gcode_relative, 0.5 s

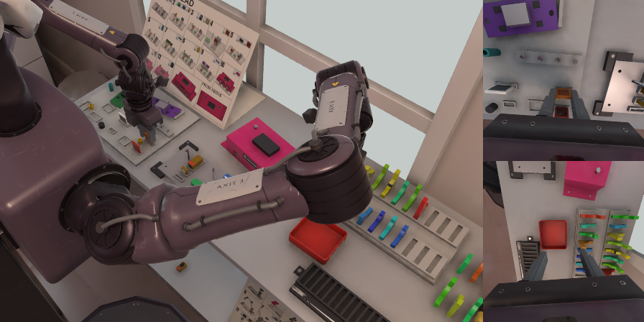R 524 -310 203, 0 0 -100, 99 13 0, 60. L 404 228 39, -1 0 -100, 1 -100 0, 27. Base. Camera -73 -594 1038, 46 44 -77, 69 -73 0

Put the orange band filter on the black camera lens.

T2 G91 G1 X-0.1 Y-3.9 Z40.3 A0.0 B0.0 C0.0 S0.0
